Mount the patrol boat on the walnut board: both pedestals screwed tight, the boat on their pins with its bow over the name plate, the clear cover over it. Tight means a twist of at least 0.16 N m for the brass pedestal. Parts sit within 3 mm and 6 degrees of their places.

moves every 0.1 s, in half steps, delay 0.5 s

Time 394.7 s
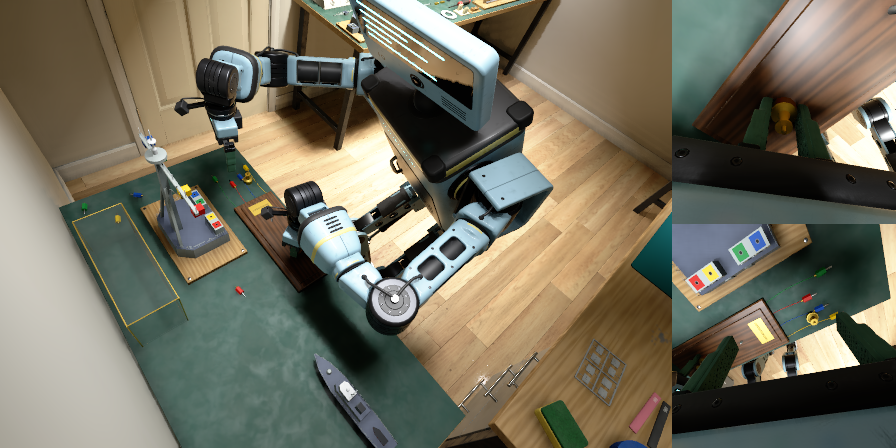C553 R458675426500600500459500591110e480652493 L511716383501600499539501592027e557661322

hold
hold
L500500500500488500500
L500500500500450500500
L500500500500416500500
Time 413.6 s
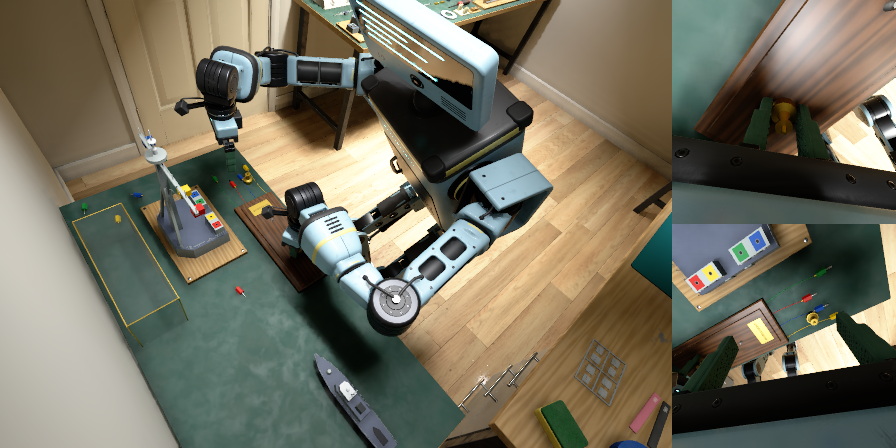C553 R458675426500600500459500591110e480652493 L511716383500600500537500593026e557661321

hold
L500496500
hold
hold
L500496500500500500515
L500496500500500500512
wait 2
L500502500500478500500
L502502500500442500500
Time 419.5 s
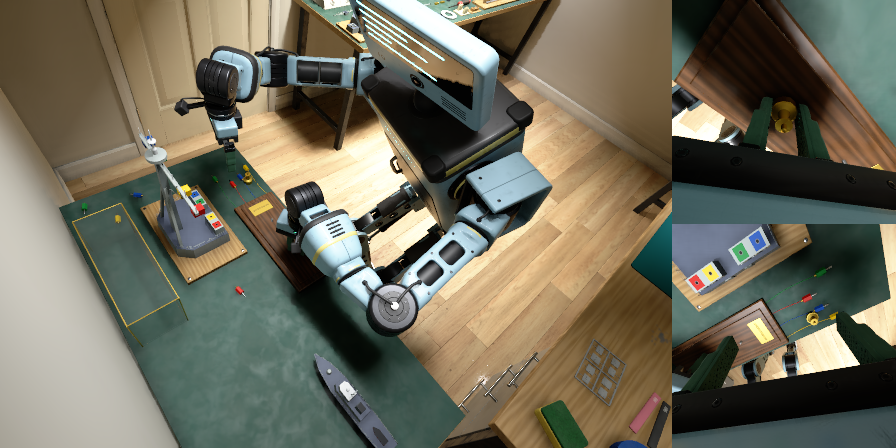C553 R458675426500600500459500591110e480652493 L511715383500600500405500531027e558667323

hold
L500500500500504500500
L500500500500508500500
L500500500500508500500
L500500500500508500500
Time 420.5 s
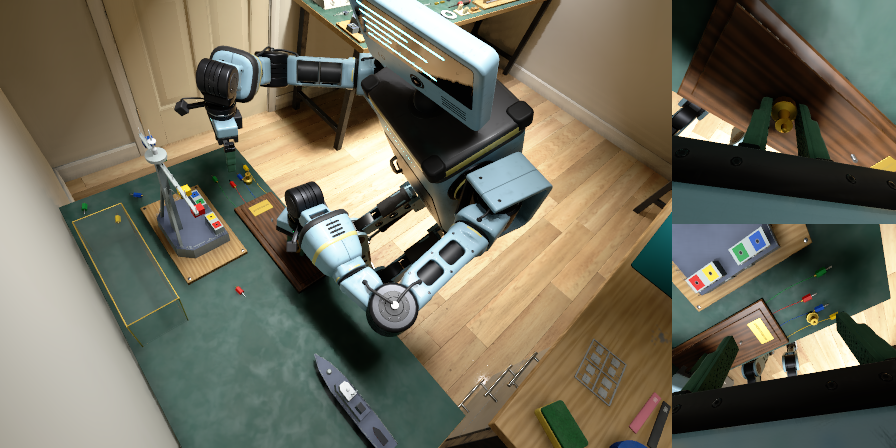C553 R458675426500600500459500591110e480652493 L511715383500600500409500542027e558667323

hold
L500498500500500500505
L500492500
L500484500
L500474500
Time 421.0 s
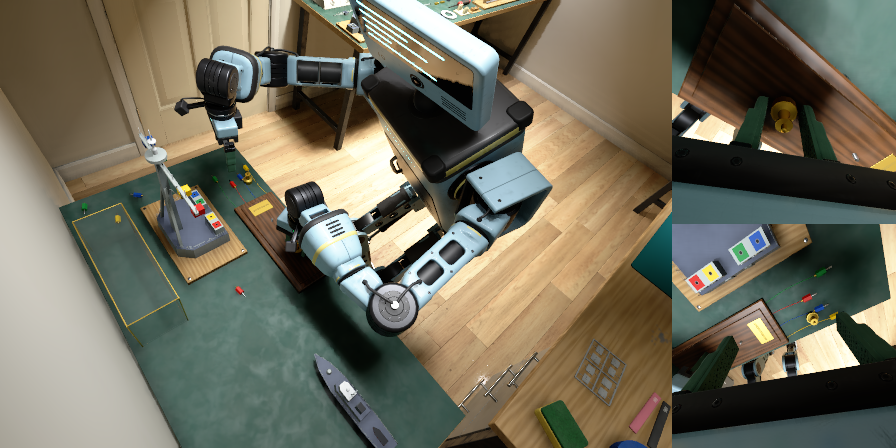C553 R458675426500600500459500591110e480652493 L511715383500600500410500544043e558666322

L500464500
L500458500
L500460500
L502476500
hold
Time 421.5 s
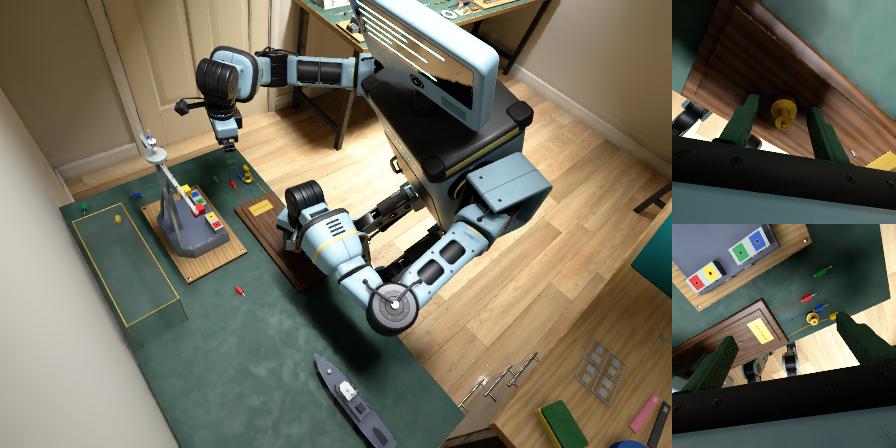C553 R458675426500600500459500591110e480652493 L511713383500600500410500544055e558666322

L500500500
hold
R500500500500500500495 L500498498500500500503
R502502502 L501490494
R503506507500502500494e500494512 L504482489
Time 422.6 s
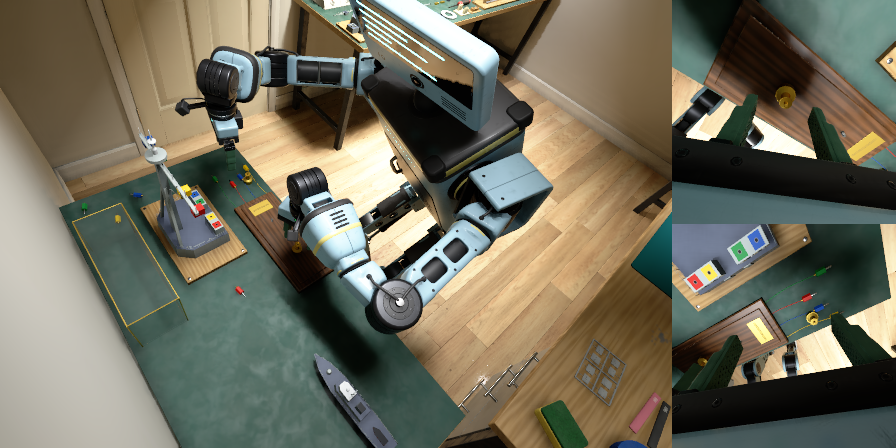C553 R458676427500600500459500591099e480651494 L511702382500600500410500544058e557660321

R509516518500506500500e503500525 L521490441500476500500
R509518518500506498495e503498525 L524496439500476500503
R511518518500508498500e503496525 L524498437500476500500
R511516518500508500494e504496523 L522498435500474500500
R509516518500508500500e505494527 L522498437500474500500
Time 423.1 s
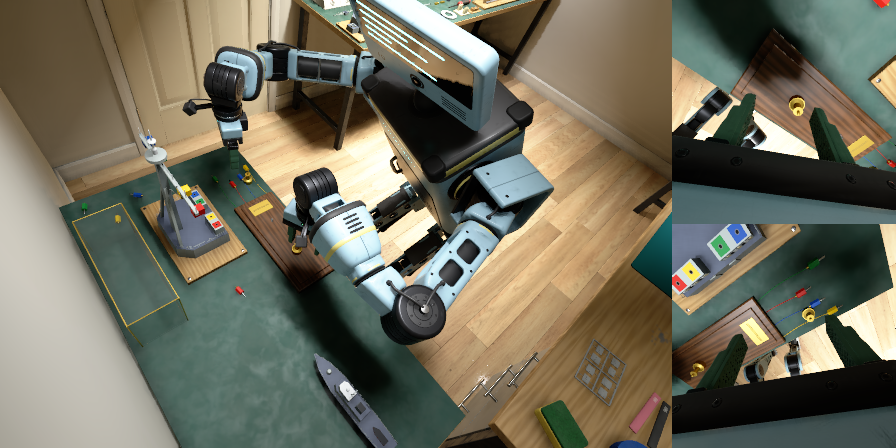C553 R461680432500600500466500594088e481651502 L515692371500600500408500539062e564651313

R509516518500508500495e505496525 L522498439500476498503
R509516518500506500500 L524500437498476498500
R509518518500506500494 L524500437498474500500
R511518518500508500500 L524498437500474500500
R511516516500508500495 L522496437500476500503
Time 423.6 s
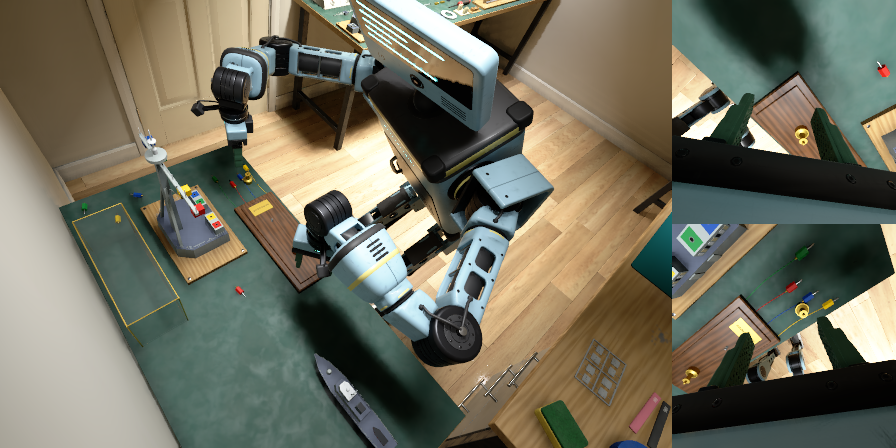C553 R464685436500600500472500596071e482650509 L521691354500600500401500517065e579650304

R509518516500508500500 L524498437500476500500
R509518516500506500494 L524500437500476500500
R508520514500506500500 L524500437498476500500
R504522509500504500494 L522498437498476500503
R503524505 L522496437500474500500
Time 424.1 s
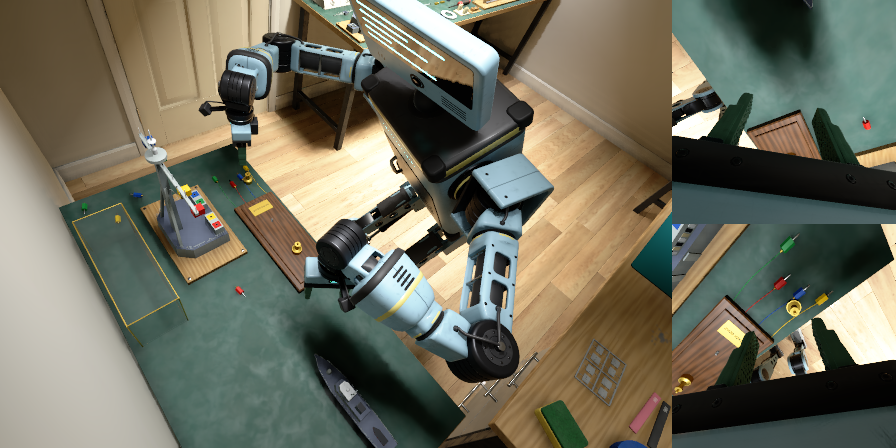C553 R466690441500600500479500598060e483651515 L528690337500600500400500493068e593650298

R502524502500500498496 L522498437500474500500
R502526502 L522498437500476500500
R500526500 L522498437500476500500e535490498
R500526500 L522498437500476500500e535486498
R500526500 L522498439498476500500
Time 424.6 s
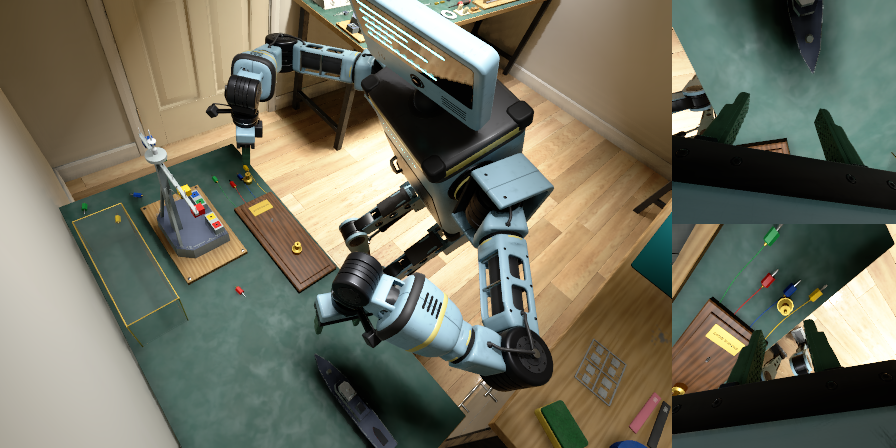C553 R468695445499600500485500599043e485654519 L535690320500600500405500470074e607649296

R500524500 L520498445498478500500
R500520500 L520498449500480500500
R500516500 L516500460500484500500
R500512500e502498502 L511500472500488500500
L505500485
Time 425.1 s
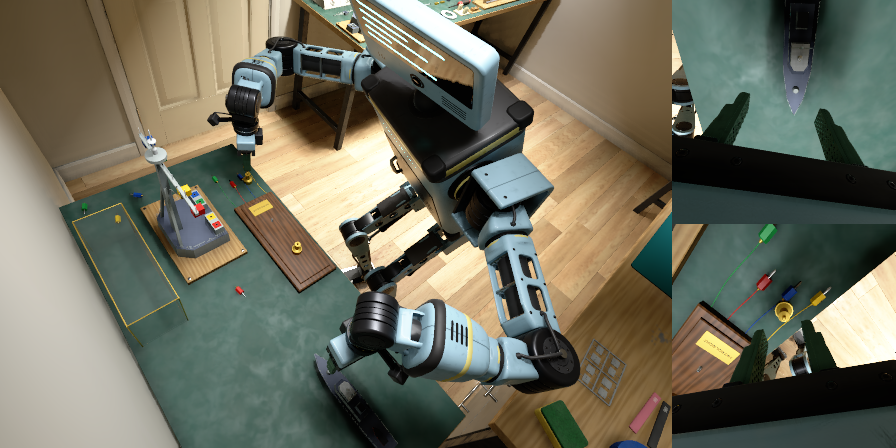C553 R469702446500600500485500599039e486657520 L541689302500600501415500448074e617646295

hold
hold
hold
R500506500
R500514500
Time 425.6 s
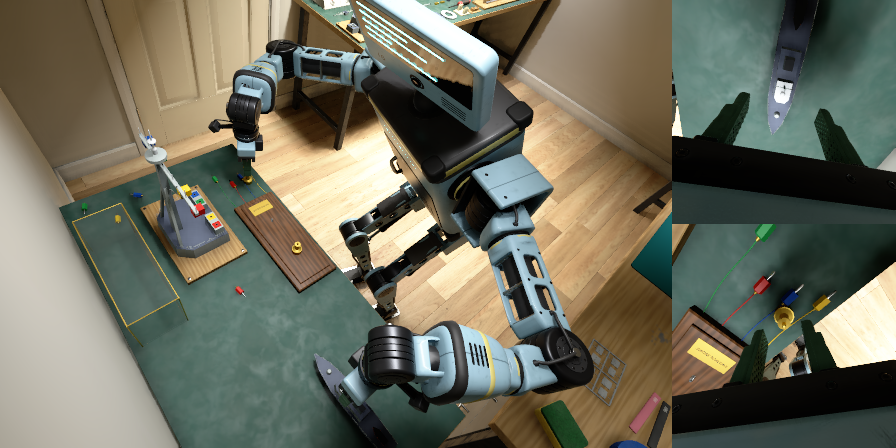C553 R469707446500600500485500599039e486659520 L546689291500600500424500435074e622645295

R500522500
R500526500
R500530500
R500532500
R500532500
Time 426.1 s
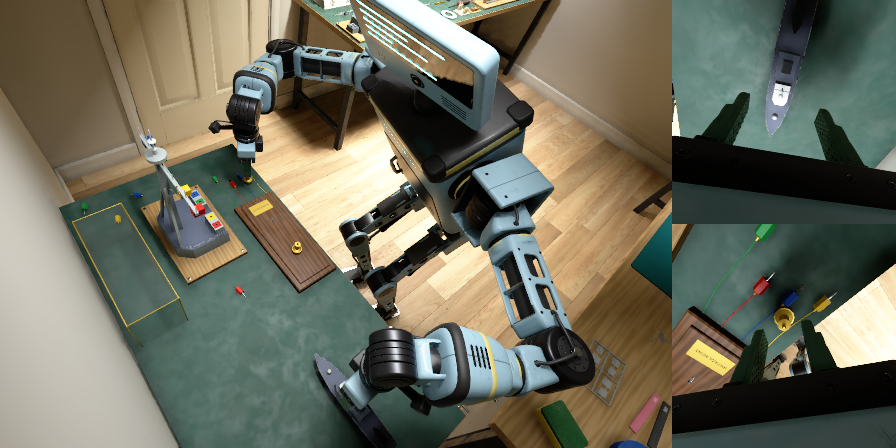C553 R469708446500600500485500599039e486659520 L546689289500600500425500434074e622645295

R500530500
R498522500
R500514500
R500508500
hold
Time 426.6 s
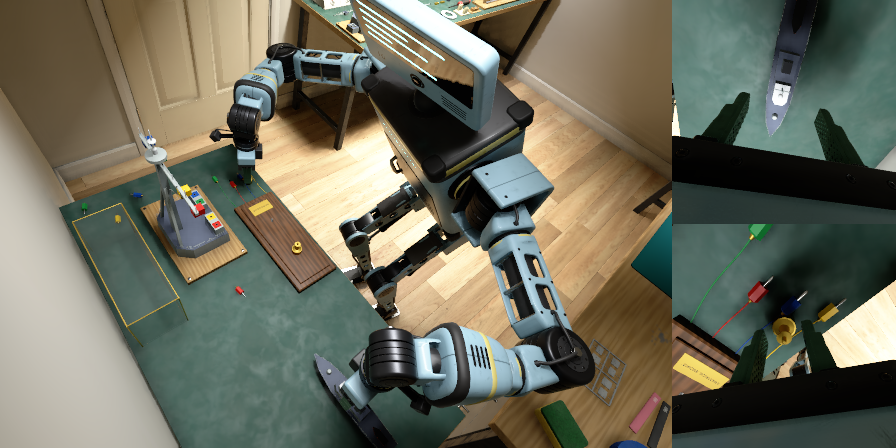C553 R469716446500600500485500599039e487662520 L546689289500600500425500434074e622645295

R500500500
hold
R500500500500500500496
hold
hold
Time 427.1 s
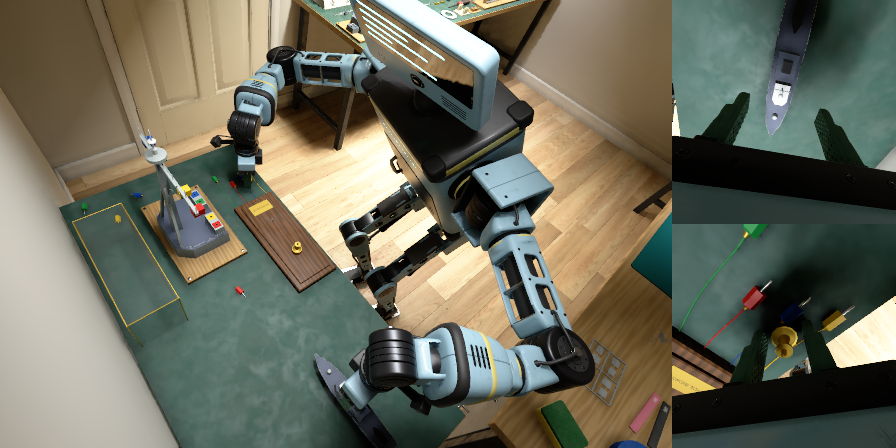C553 R468721446500600500485500599039e487664520 L546689289500600500425500434074e622645295

hold
R500500500500500500465
hold
hold
hold
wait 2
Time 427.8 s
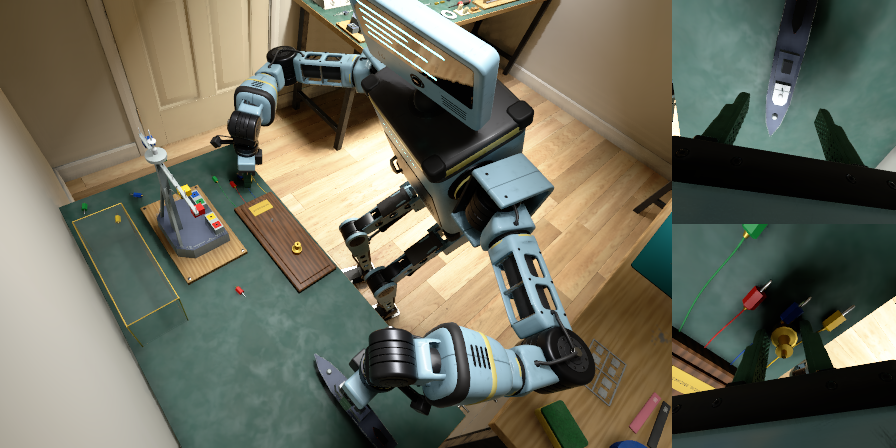C553 R468721446500600500485500599035e487664520 L546689289500600500425500434074e622645295

R500490500
R500480500
R500468500
R500460500
R500454498e494476501
R505456495
R509464485500490500500
R513474476500480500500
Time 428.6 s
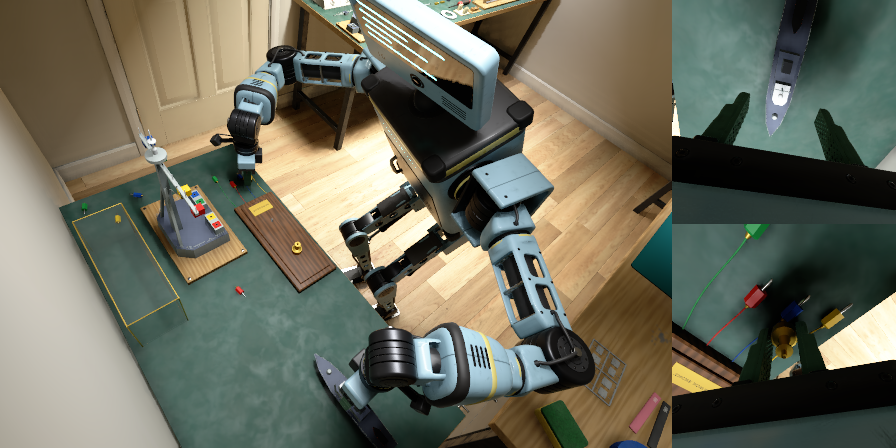C553 R468719446500600500485500599026e487663520 L546689289500600500425500434074e622645295

R518484467500472500500
R524492460500468500500
R527496454500466500500
R525498454500466500500
R525498454500466500500
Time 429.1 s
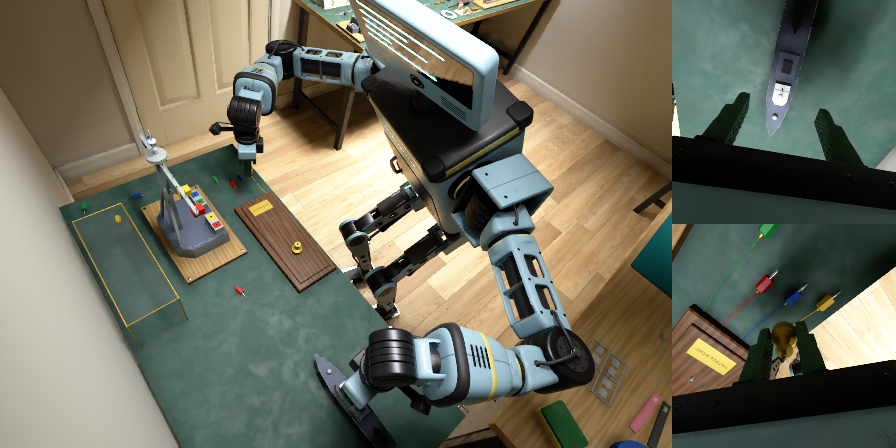C553 R469707444500600500482500598026e486659519 L546689289500600500425500434074e622646295

R525498454500466500500
R525498454500466500500e492492456
R525498454498466500500
R527498454498466500500
R527498456500466500500
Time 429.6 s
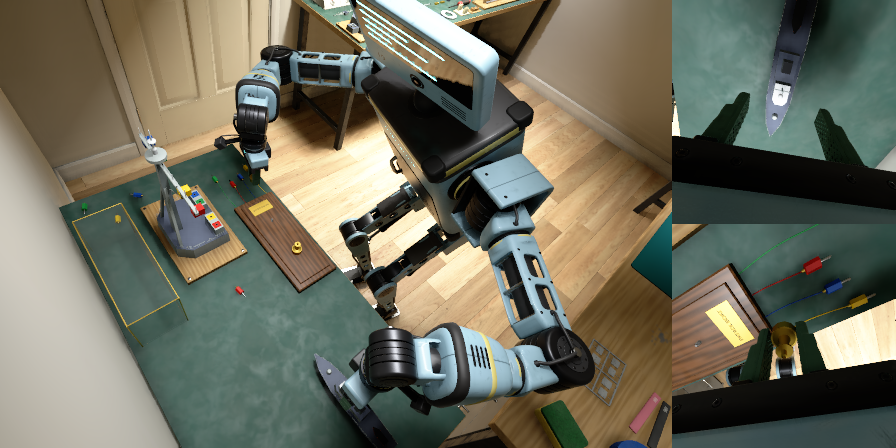C553 R476705433500600500454500589026e483659509 L546689289500600500425500434074e622646295

R525498456500466500500
R525496454500466500500
R524498458500468500500
R521498463500472500500
R517498473498480500500
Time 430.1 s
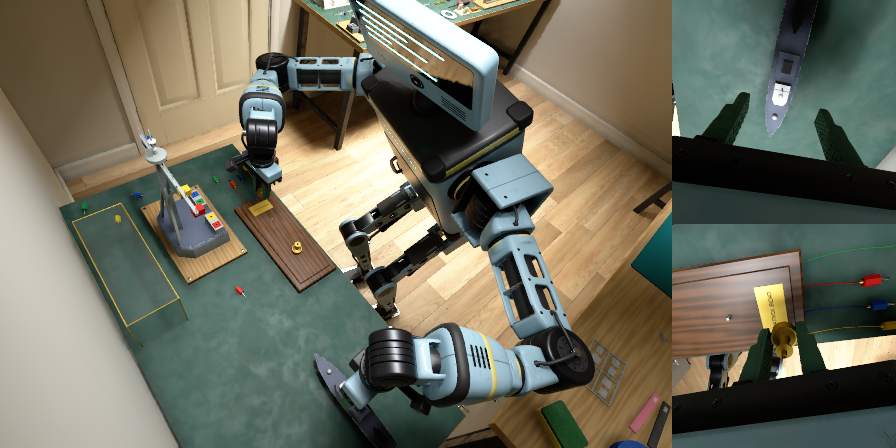C553 R483705420500600500427500569026e481658497 L546689289500600500425500434074e622646295

R512498480498486500500
R506500489500492500500
hold
hold
hold
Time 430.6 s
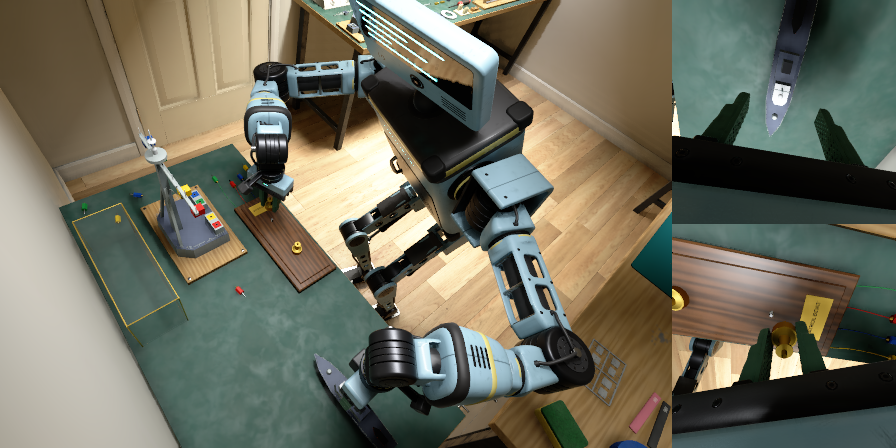C553 R490704409500600500410500543026e482658485 L546689289500600500425500434074e622646295

hold
R500500500
R500502500
R500504500
R500506500
R500506500
R500506500
R500506500
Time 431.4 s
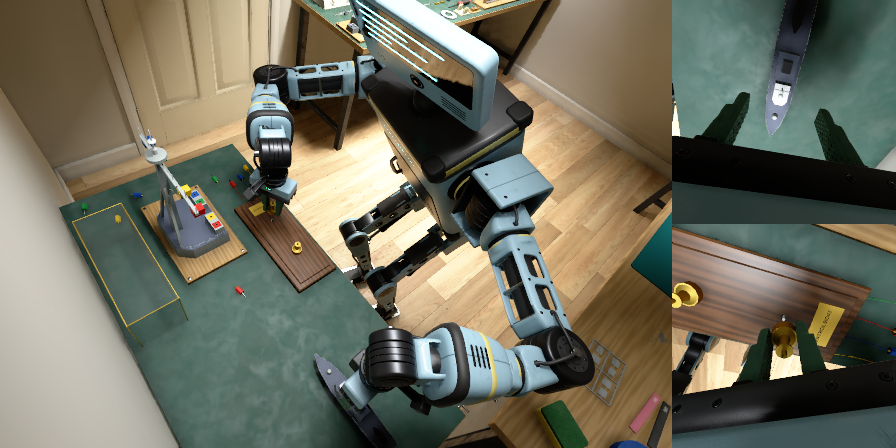C553 R491704406500600500407500537026e482658482 L546689289500600500425500434074e622646295

R500506500
R500506500
R500506500
R500506500
R500506500
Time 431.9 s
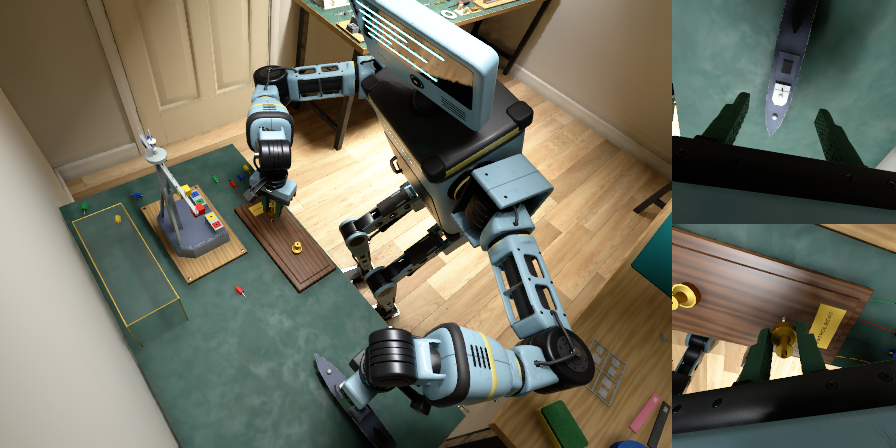C553 R491706406500600500407500537026e482659482 L546689289500600500425500434074e622646295

R500506500
R500506500
R500506500
R500506500
R500506500
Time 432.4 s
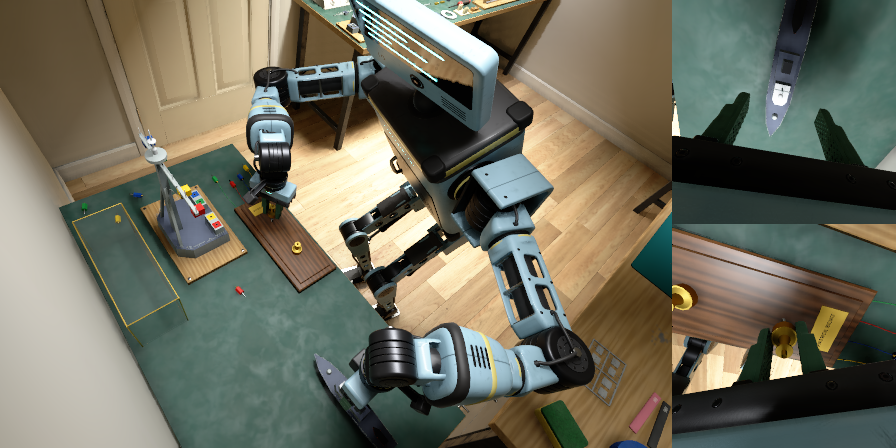C553 R491707406500600500407500537026e482660482 L546689289500600500425500434074e622646295

R500506500
R500506500
R500506500
R500506500
R500506500
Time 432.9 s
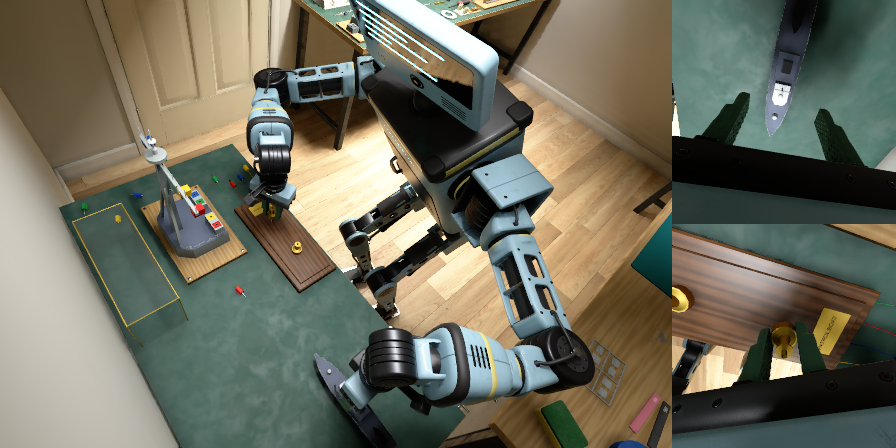C553 R491709406500600500407500537026e483661482 L546689289500600500425500434074e622646295

R500506500
R500506500
R500506500
R500506500
R500506500e498492500
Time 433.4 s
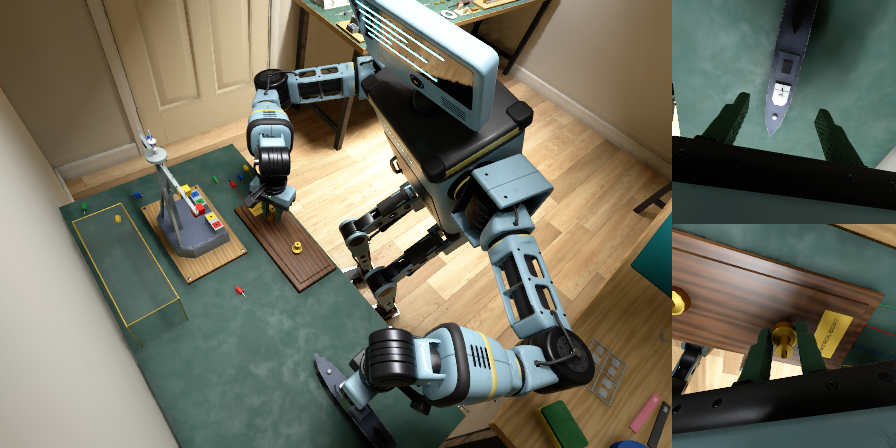C553 R491711406500600500407500537026e483662482 L546689289500600500425500434074e622646295

R500506500e498492500
R500496500e502506500
hold
R500498500
hold
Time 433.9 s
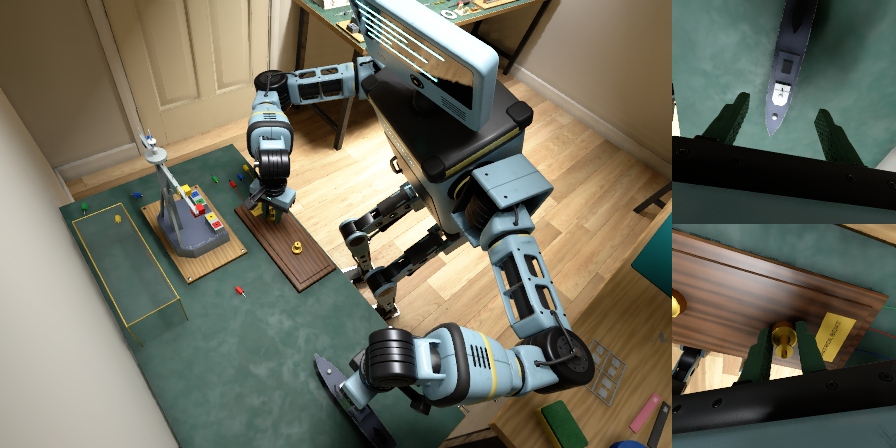C553 R491713406500600500407500537026e483663482 L546689289500600500425500434074e622646295

hold
hold
hold
hold
R500500500
R500502500
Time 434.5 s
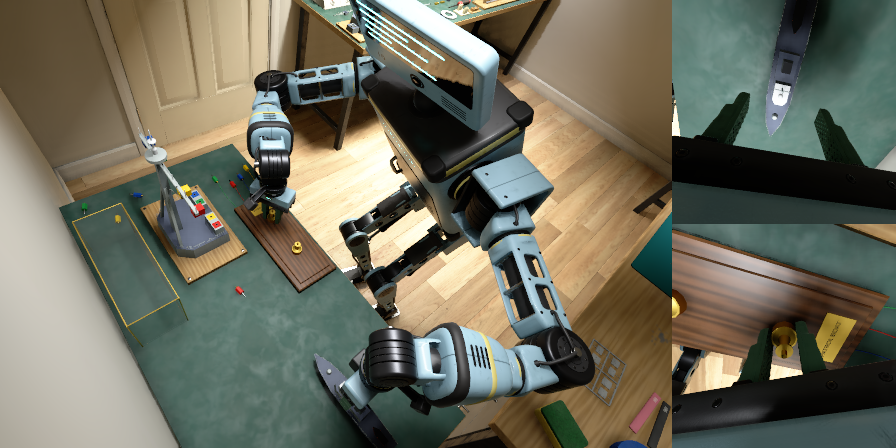C553 R491713406500600500407500537026e483663482 L546689289500600500425500434074e622645295

hold
R500504500
hold
R500502500
R500502500
R498504500
R498504500
R500504500
hold
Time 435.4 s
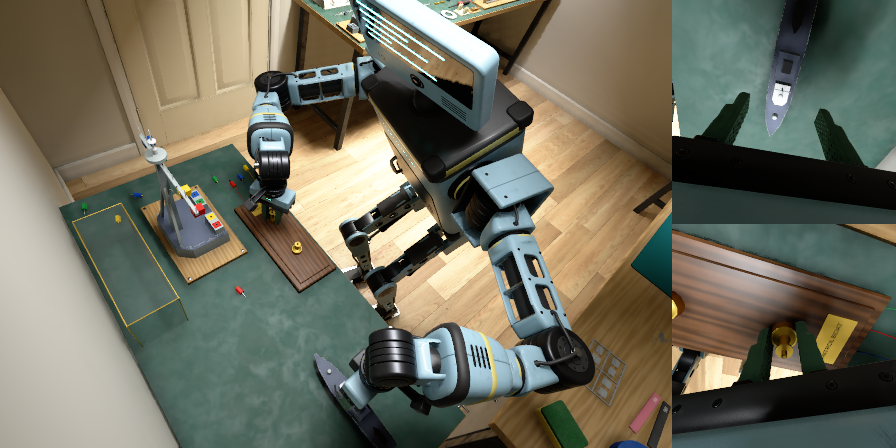C553 R491714406500600500407500537026e483663482 L546689289500600500425500434074e622645295

R500500500
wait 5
R500500500500500500504
hold
hold
hold
hold
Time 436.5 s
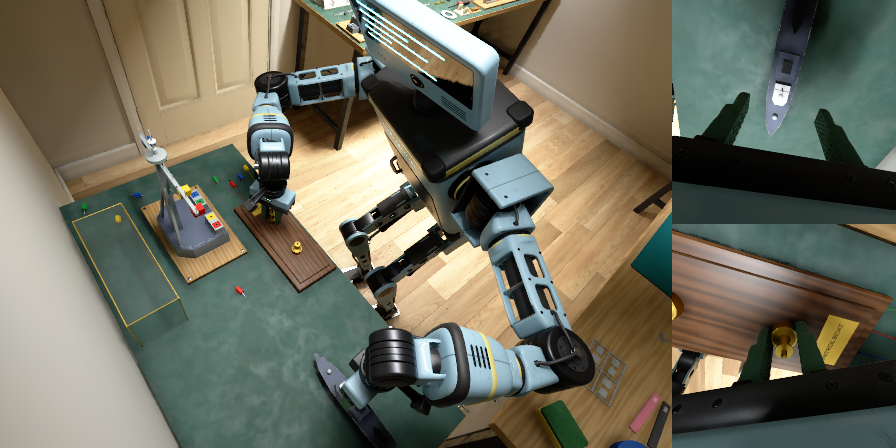C553 R491714406500600500407500537026e483664482 L546689289500600500425500434074e622645295

hold
R500500500500502500500
R500500500500514500500
R500500500500526500500
R500500500500530500500
R500500500500530500500
R500500500500530500500
R500500500500530500500
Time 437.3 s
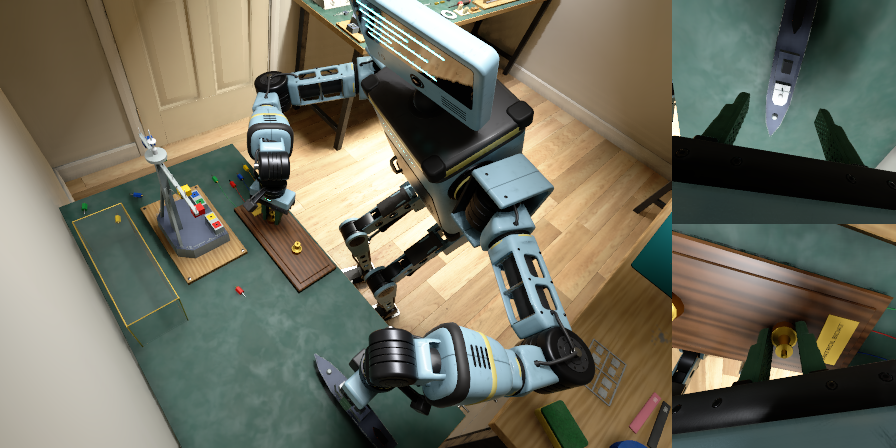C553 R491714406500600500408500539027e483664482 L546689289500600500425500434074e622645295

R500500500500530500500
R500500500500530500500
R500500500500530500500
R500500500500530500500
R500500500500530500500
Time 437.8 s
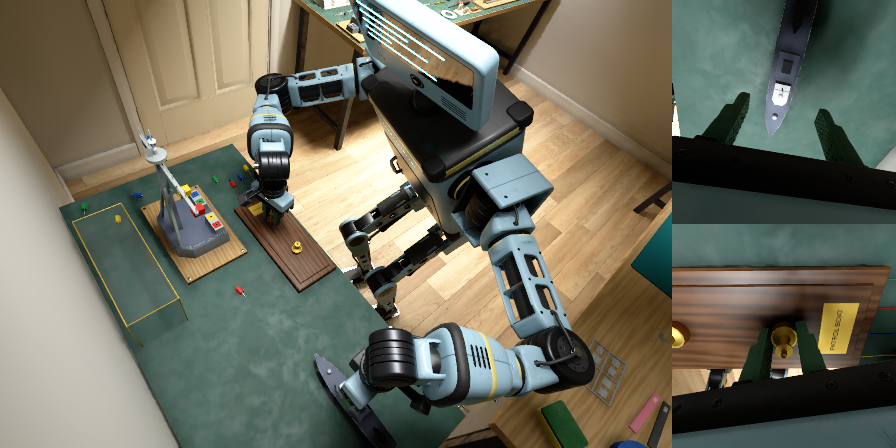C553 R491714406500600500422500563027e484665482 L546689289500600500425500434074e622645295

R500500498500530500500
R500500498500530500500
R500500500500530500500
R500500500500530500500
R500500500500530500500
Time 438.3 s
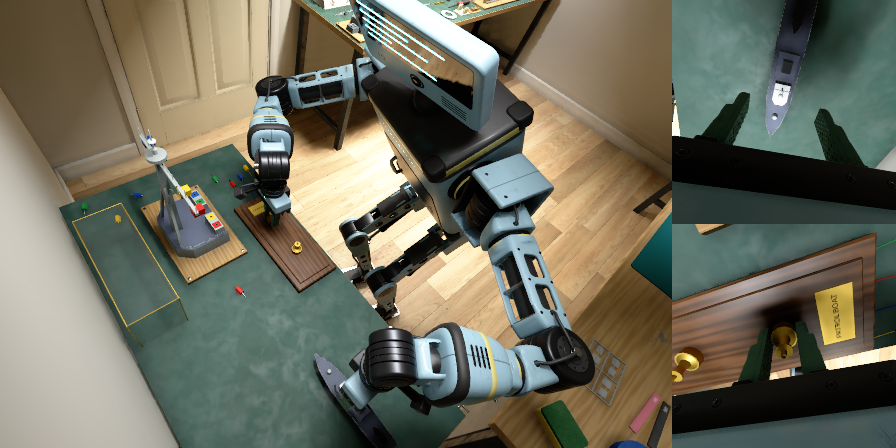C553 R491714406500600500444500583027e484667482 L546689289500600500425500434074e622645295

R500500500500530500500
R500500500500528500500
R500500500500516500500
hold
hold
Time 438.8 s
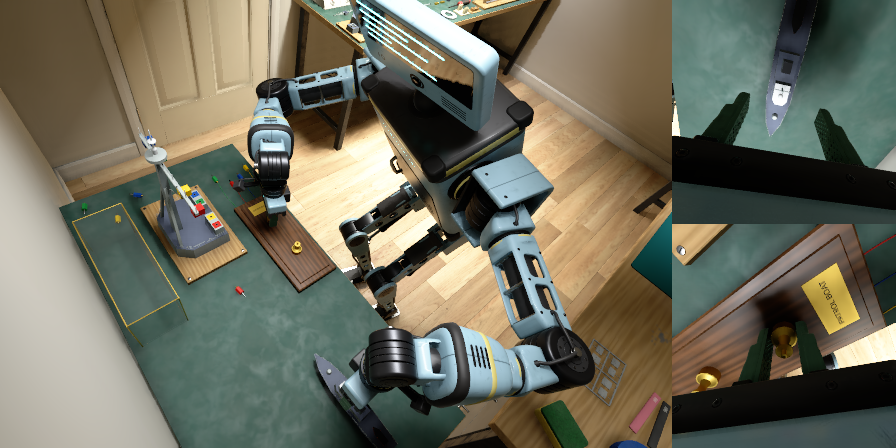C553 R491714406500600500470500595027e485669482 L546689289500600500425500434074e622645295

R500500500500508500500
R500500500500534500500
R500500500500560500500
R500500500500572500500
R500500500500572500500
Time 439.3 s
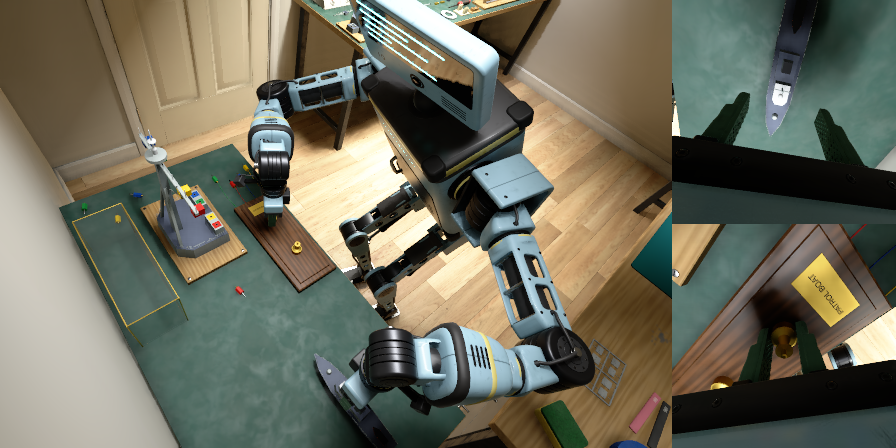C553 R491714406500600500485500599027e485670482 L546689289500600500425500434074e622645295

R500500500500572500500
R500500500500572500500
R500500500500574500500
R500500500500554500500
R500500500500524500500
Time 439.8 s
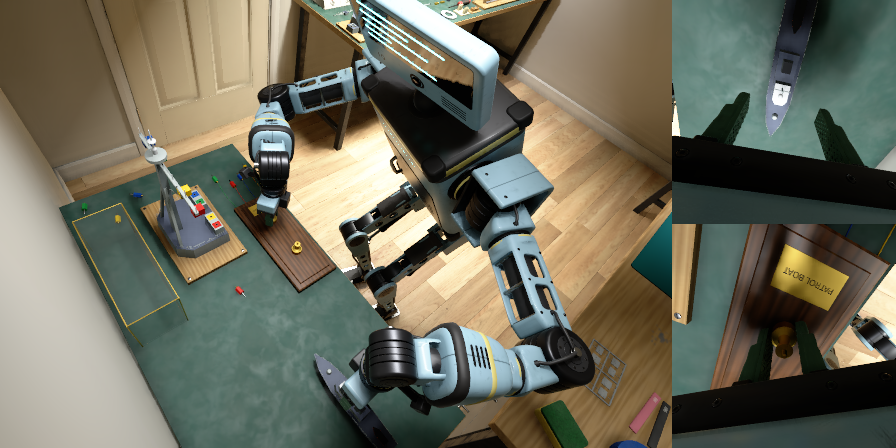C553 R491714406500600500523500597027e486672482 L546689289500600500425500434074e622645295

hold
hold
R500500500500500500515
hold
hold
